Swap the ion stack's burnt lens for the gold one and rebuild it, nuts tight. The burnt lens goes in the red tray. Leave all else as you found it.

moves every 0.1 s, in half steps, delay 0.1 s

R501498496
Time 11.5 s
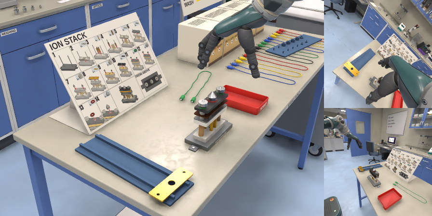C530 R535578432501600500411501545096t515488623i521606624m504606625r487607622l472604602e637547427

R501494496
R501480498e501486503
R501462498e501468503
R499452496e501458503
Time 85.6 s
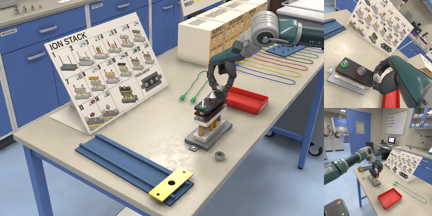C530 R544622497500600500436500577022t514526624i524562626m507564626r490543556l478542551e643579469

R501500496498608499500t500498500i499502500m500502500
R501498496498616499500t500496500i499504500m500505500r500500501l500500501
R501498498500620500500t501497500i500507500r500500503
R501498498501622498500t501500500i500505500r500499503l501498505e389452530
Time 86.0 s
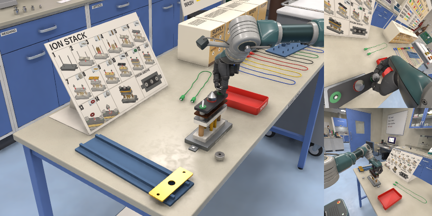C530 R545622497499600499513501599030t514523624i523568626m507568626r490542557l478542552e625571477

R501500496499622497500i500502500r500498506l500499503
R501496496498622499500r500499504l501497504e403462512
R502500494498622499500r500500504l501498503e415456503
R502498494498622499500r500500502l501499503e425450496
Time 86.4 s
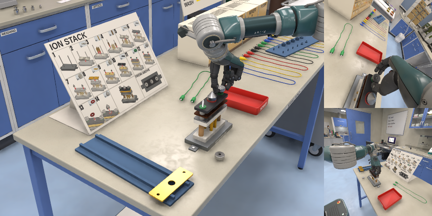C530 R545622497499600500585500552030t515524624i523570626m507569626r490541563l479538557e604562480

R501496496498622499500r500500502e439462494
R501496496497622501500r500500502e457482496
R501498496497622501500l500501501
R499498496497622501500r500499501
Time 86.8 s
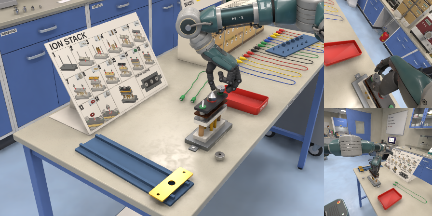C530 R545622497500600501594500466030t515524624i523570626m507569626r490541565l479539559e595558479

R499498496497622501500e511514504
R501498496497622501500
R501498496499622502500
R501498496499622502500
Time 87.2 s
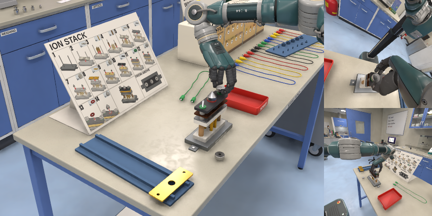C530 R545622496501600500532500405030t515524624i523570626m507569626r490540566l478539559e602561480

R499498496499620502500
R499498496499620502500
R501498498499622502500
R501496498499622504500
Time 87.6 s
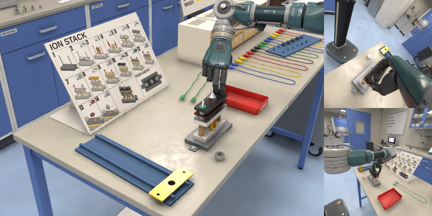C530 R545622496502600500447501415030t515524624i523570626m507569626r490540566l478539560e622569478

R499498497501620504500
R499498497501614503500
R499496497501606503500e567550464
R499496497501598503500
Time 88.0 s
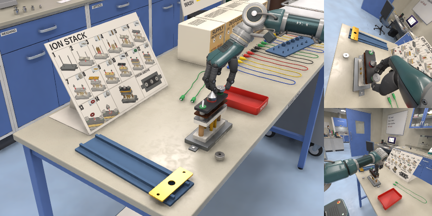C530 R545622497502600499402501482030t515524624i523570626m507569626r490540566l478539559e640579470

R499496497501566503500
R499498496501528503500
R499498497
hold
